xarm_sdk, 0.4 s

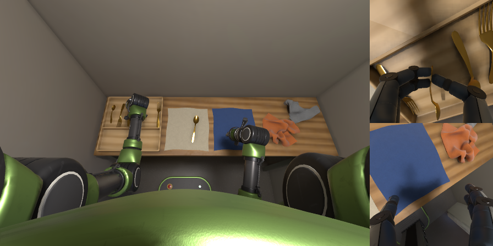R 350 -290 140, 16 -42 -89, -40 -85 33, 126, tips 0 -75 146, 12 74 147, -12 74 147. L 526 278 41, 0 0 -100, 52 85 0, 0, tips 0 8 128, 12 -8 130, -12 -7 130. Base. Head 0 66. Camera 92 0 916, 41 0 -91, 0 -100 0
right.set_servo_cartesian([350.2, -290.2, 140.5, 159.7, -17.7, -18.8])
right.set_gripper_position(850)
right.move_thumb(0.0, -74.9, 145.6)
right.move_index(11.5, 73.7, 146.7)
right.move_middle(-11.5, 73.7, 146.7)
left.set_servo_cartesian([526.2, 278.1, 41.1, -180.0, -0.1, 148.4])
left.set_gripper_position(0)
left.move_thumb(0.0, 8.1, 128.2)
left.move_index(11.5, -7.6, 130.1)
left.move_middle(-11.5, -7.3, 130.2)
base.move(0.0, 0.0, 0.0)
head.move(0.0, 65.9)

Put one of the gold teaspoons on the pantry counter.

right.set_servo_cartesian([350.3, -290.1, 140.4, 159.7, -17.8, -18.9])
right.move_index(11.5, 73.6, 146.8)
right.move_middle(-11.5, 73.6, 146.8)
left.set_servo_cartesian([501.0, 233.2, 63.3, -180.6, 3.2, 153.1])
left.move_thumb(0.0, 2.6, 125.1)
left.move_index(11.5, -3.0, 128.1)
left.move_middle(-11.5, -2.5, 127.8)
head.move(0.1, 65.8)
